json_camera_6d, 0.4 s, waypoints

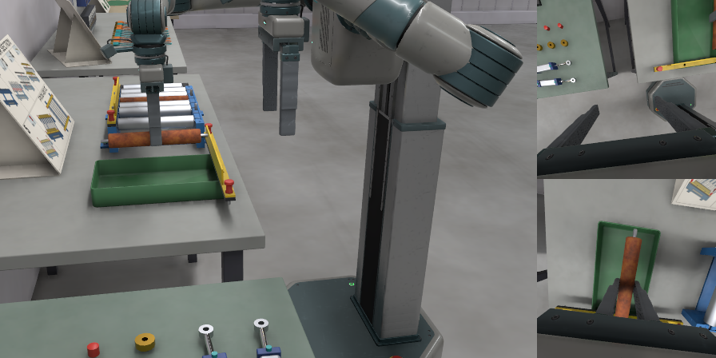R -248 -92 1313, -1 92 39, -19 -39 90, 31. L 16 -107 999, -1 92 39, -19 -38 90, 128. Base. Camera 544, 1 -92 -39
{"right": {"position": [-0.248, -0.092, 1.313], "rotation": [-0.981, 0.071, -0.182, -0.195, -0.388, 0.901], "gripper": 0.031}, "left": {"position": [0.016, -0.107, 0.999], "rotation": [-0.981, 0.063, -0.183, -0.193, -0.382, 0.904], "gripper": 0.128}, "base": [0.000, 0.000, 0.000]}

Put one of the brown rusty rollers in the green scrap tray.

{"right": {"position": [-0.247, -0.038, 1.291], "rotation": [-0.981, 0.067, -0.184, -0.196, -0.380, 0.904], "gripper": 0.001}, "left": {"position": [0.016, -0.107, 0.999], "rotation": [-0.981, 0.061, -0.184, -0.193, -0.382, 0.904], "gripper": 0.128}, "base": [0.000, 0.001, 0.000]}
